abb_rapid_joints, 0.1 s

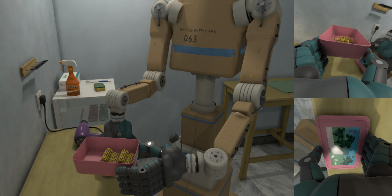R joints 19 -4 80 -3 -96 51, 500 -178 24, 3 -1 -100, 71 -71 3, 138, tips 0 -82 181, 43 81 184, 14 81 184, -14 81 184, -43 81 184. L joints 28 6 46 102 -59 -8, 650 14 157, 46 -88 -8, -87 -47 17, 125, tips 0 81 181, 43 -70 184, 14 -70 184, -14 -70 184, -43 -70 184. Torso joints 631. Camera 1136 425 626, -76 -54 -36, -57 82 -1
T_ROB_R: MoveAbsJ [18.7,-3.6,80.0,-3.5,-96.0,51.1], vmax, fine, tool0;
T_ROB_R: g_MoveTo 137.9;
T_ROB_R: Set_thumb [0.0,-82.4,181.4];
T_ROB_R: Set_index [42.7,81.2,184.2];
T_ROB_R: Set_middle [14.2,81.2,184.2];
T_ROB_R: Set_ring [-14.2,81.2,184.2];
T_ROB_R: Set_little [-42.7,81.2,184.2];
T_ROB_L: MoveAbsJ [28.1,5.8,45.7,102.4,-59.4,-8.2], vmax, fine, tool0;
T_ROB_L: g_MoveTo 124.6;
T_ROB_L: Set_thumb [0.0,80.7,181.0];
T_ROB_L: Set_index [42.7,-69.7,183.5];
T_ROB_L: Set_middle [14.2,-69.8,183.5];
T_ROB_L: Set_ring [-14.2,-69.7,183.5];
T_ROB_L: Set_little [-42.7,-69.7,183.5];
Set_torso [631.0];

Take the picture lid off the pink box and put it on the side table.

T_ROB_R: MoveAbsJ [18.2,-4.1,80.5,-4.8,-95.4,51.0], vmax, fine, tool0;
T_ROB_R: g_MoveTo 123.7;
T_ROB_R: Set_thumb [0.0,-75.4,183.0];
T_ROB_R: Set_index [42.7,78.7,184.7];
T_ROB_R: Set_middle [14.2,79.2,184.7];
T_ROB_R: Set_ring [-14.2,79.2,184.7];
T_ROB_R: Set_little [-42.7,79.2,184.7];
T_ROB_L: MoveAbsJ [28.1,5.8,45.8,102.5,-59.4,-8.2], vmax, fine, tool0;
T_ROB_L: g_MoveTo 109.9;
T_ROB_L: Set_thumb [0.0,56.9,184.9];
T_ROB_L: Set_index [42.7,-54.2,184.5];
T_ROB_L: Set_middle [14.2,-55.8,184.5];
T_ROB_L: Set_ring [-14.2,-57.0,184.6];
T_ROB_L: Set_little [-42.7,-57.0,184.6];
